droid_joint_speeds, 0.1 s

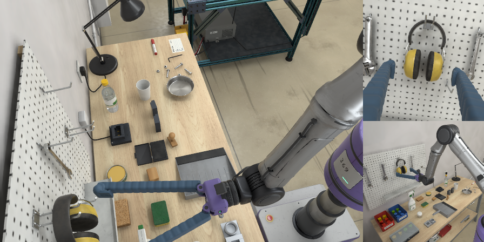R joints -10 41 120 11 -66 -4, 1019 106 520, 100 0 -9, 0 -100 1, 162. Torso joints 380. Camera 873 354 1270, -12 -56 -82, -97 23 -1

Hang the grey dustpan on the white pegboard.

[-0.04, -0.04, 0.19, 0.03, -0.14, 0.02, 0.15, 0.000]
